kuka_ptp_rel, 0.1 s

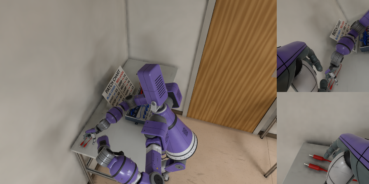R joints 90 -3 -84 69 28 -60 99, 575 208 50, 6 46 -89, 99 -12 0, 47, tips 15 5 124, 15 89 124, 7 44 75, -10 40 66. L joints 103 112 -42 106 145 -86 -40, 288 381 415, 16 -22 -96, -59 76 -27, 10, tips 18 -29 106, 18 -65 107, 6 -43 75, -10 -40 66. Torso joints 441. Base. Camera -104 893 1466, 25 -67 -70, -94 -34 -1

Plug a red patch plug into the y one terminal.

R: PTP_REL {A1 -0.53, A2 -1.86, A3 -0.82, A4 -3.15, A5 -0.29, A6 1.10, A7 0.44}
L: PTP_REL {A1 0.00, A2 0.05, A3 -0.22, A4 0.09, A5 -0.02, A6 0.11, A7 -0.10}
L: GRIP(10.2)
